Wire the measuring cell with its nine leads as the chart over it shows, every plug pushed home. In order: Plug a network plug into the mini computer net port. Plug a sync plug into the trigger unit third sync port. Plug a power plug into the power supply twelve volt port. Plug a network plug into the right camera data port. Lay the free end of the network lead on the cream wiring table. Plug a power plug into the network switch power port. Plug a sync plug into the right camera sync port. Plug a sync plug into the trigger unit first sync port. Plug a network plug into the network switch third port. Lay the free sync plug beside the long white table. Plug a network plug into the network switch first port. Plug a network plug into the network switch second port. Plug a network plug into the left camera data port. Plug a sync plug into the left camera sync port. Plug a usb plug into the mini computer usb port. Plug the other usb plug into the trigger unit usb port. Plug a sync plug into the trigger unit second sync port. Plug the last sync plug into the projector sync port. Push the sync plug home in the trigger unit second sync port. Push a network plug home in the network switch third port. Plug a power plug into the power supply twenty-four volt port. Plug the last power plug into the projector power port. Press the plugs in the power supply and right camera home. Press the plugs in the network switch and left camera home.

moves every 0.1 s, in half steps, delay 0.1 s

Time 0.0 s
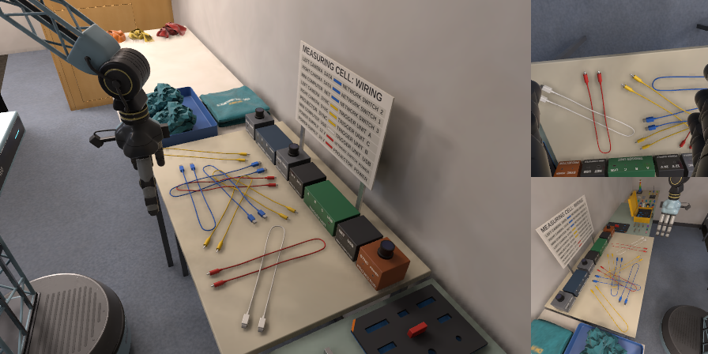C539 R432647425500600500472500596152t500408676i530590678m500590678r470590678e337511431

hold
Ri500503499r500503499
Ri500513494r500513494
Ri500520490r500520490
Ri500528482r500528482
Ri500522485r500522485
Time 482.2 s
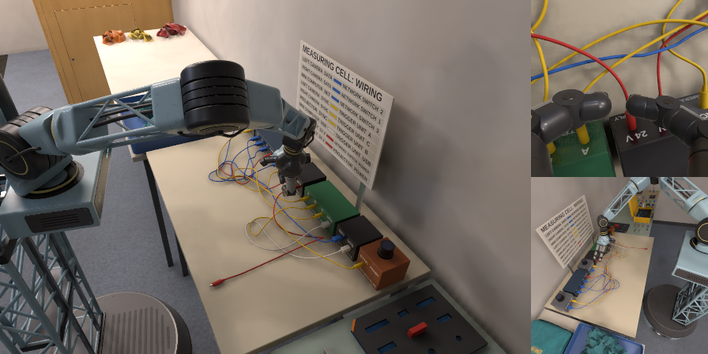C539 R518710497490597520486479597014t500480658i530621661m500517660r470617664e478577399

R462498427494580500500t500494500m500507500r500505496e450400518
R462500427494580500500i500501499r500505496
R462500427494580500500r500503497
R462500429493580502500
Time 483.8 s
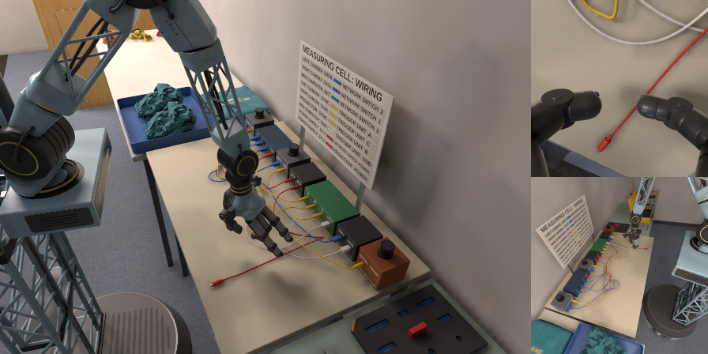C539 R488709438505600499584495446032t500471658i530624657m500527660r470622660e449530426

R464502428503566505500
R465504426503552505500
R465512430501534503500
R469522438501518503500
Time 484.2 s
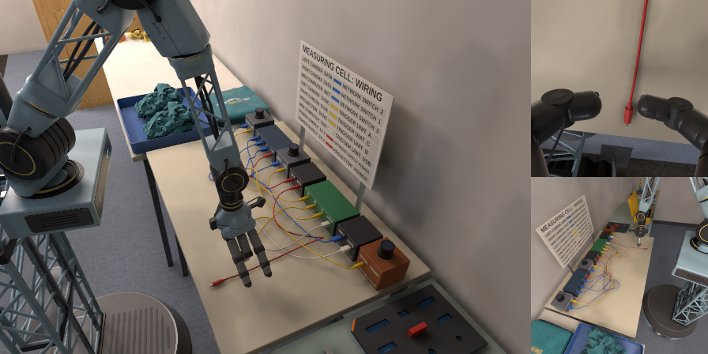C539 R480709423501600500549499413032t500471658i530624657m500527660r470622660e447529419

R478534455
R488538473
R495534490
R499524497498500499500
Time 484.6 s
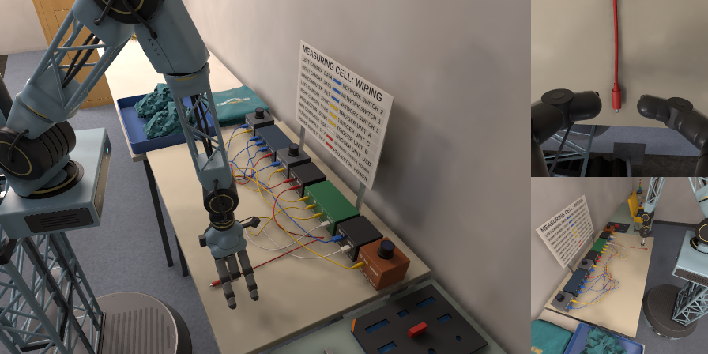C539 R476715413500600501542500409032t500471658i530624657m500527660r470622660e450533411

hold
hold
hold
hold
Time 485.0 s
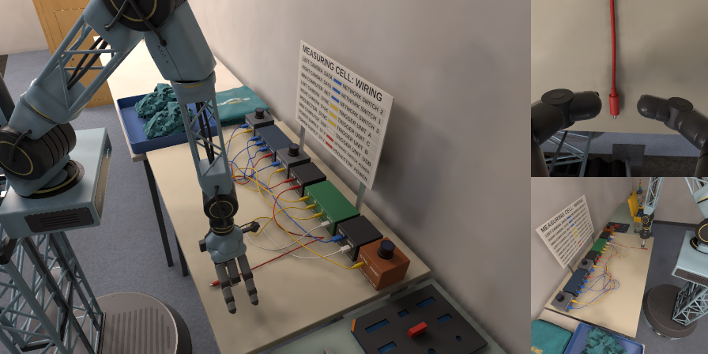C539 R476718413500600500542500409032t500471658i530624657m500527660r470622660e453535413

R496512501500498500500t500502500m500498500r500503497
R493522502500494500500t500505500m500495500
R491532501499492502500
R491532501500490500500t500504500m500495500
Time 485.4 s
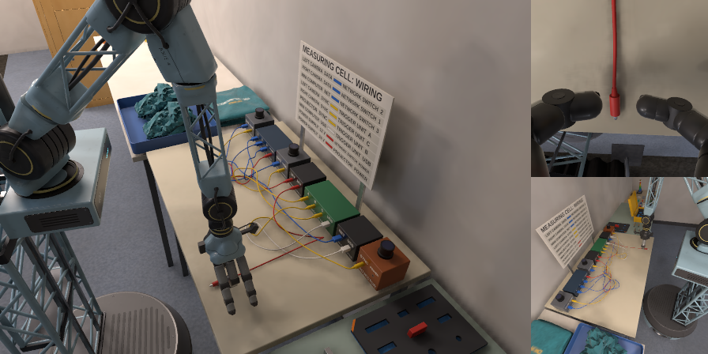C539 R475721413500600500544500410029t500473658i530624657m500525660r470622660e455537413

R489532501500492500500t500503500m500495500
R492528500500494500500m500495500
R496522501t500503500
R499514502t500503500
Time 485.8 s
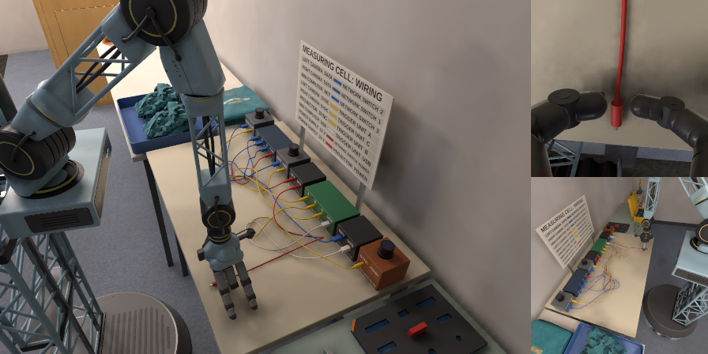C539 R473727413500600500549500413019t500477658i530624657m500519660r470621660e460543414

R499506502t500500499i500500501m500498499r500503497
Rt500503498i500496504m500494497r500501499
Rt500502500i500501500m500501500r500504497
Rt500502500i500499501m500498500r500503497
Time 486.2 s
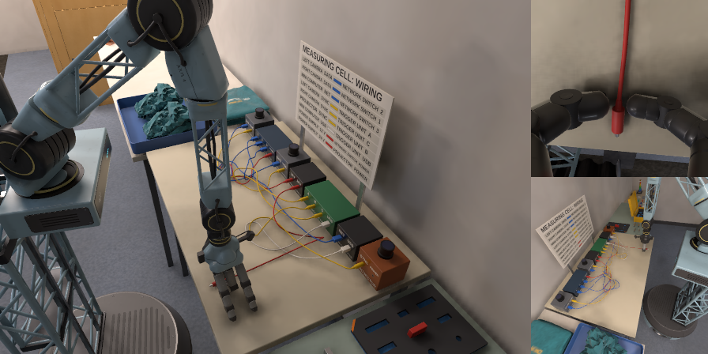C539 R473729413500600500549500413014t500479657i530624657m500516659r470620661e462544415

Rt500500501i500502498m500501502r500504496
Rt500503500m500496501
Rt500505501m500496501
Rt500505500m500495500r500501499
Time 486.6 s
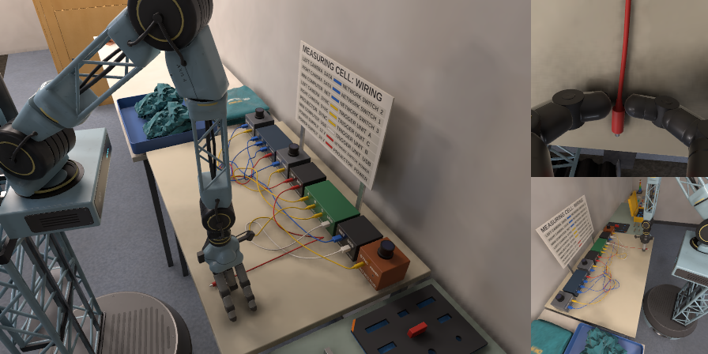C539 R473729413500600500549500413011t500480658i530622659m500515660r470624658e462544415

Rt500505500m500495500
Rt500504500m500495500
Rt500504500
Rt500501499i500502498m500497498r500499501
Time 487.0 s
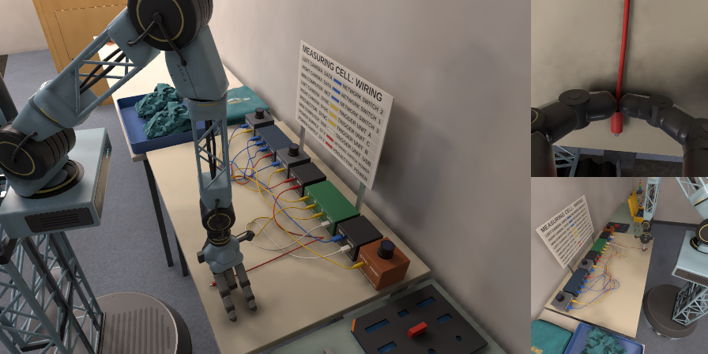C539 R473729413500600500549500413001t500485658i530622659m500510661r470624657e462544415

Rt500503498i500499500m500494496r500495504
Ri500498502m500493496r500494505
R500498500i500498501r500494505
R500492500r500495504
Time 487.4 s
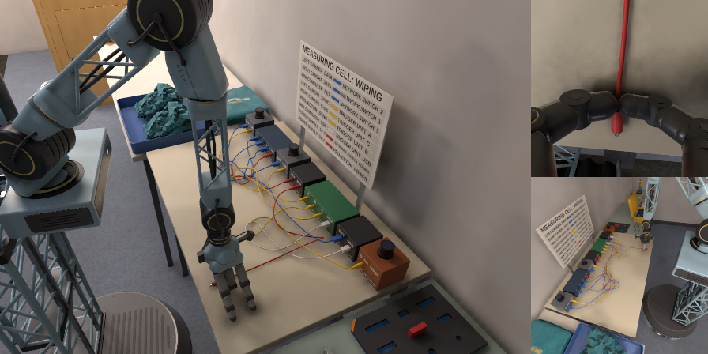C539 R473729413500600500549500413000t500486658i530619662m500509660r470621660e462544415

R500484500t500503498i500499500r500494504
R500476500t500504498i500499500m500494497r500493505
R500472500t500503498i500499501m500495497r500492505
R500470500i500499500r500493505
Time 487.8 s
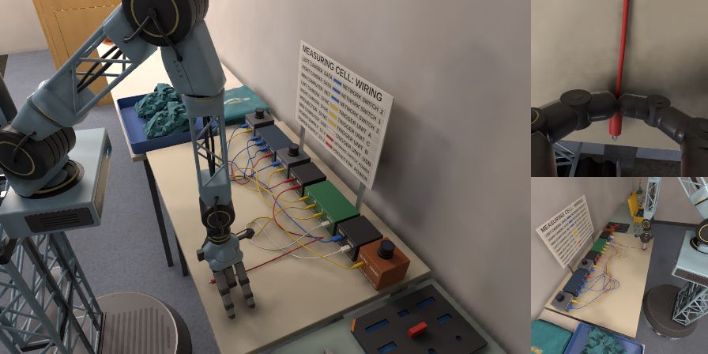C539 R473726413500600500549500413000t500486658i530612667m500508660r470614665e460542415

R500480500i500500499r500492505
Ri500499500r500493504
Ri500494504r500492504
Ri500492505r500493504
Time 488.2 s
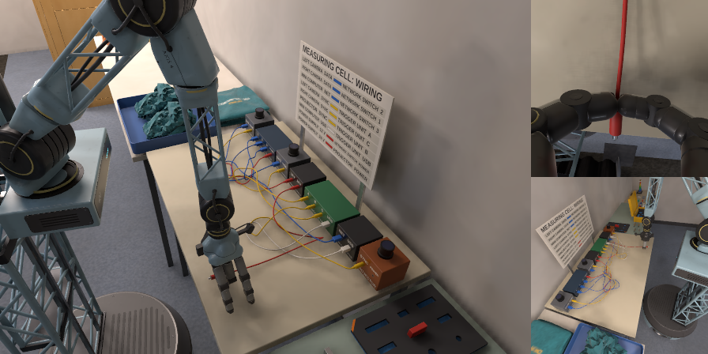C539 R473722413500600500549500413000t500486658i530610668m500508660r470605671e456538414

hold
R500498500
R500488500500498500500i500497501r500498501
R501474498500494500500i500497501
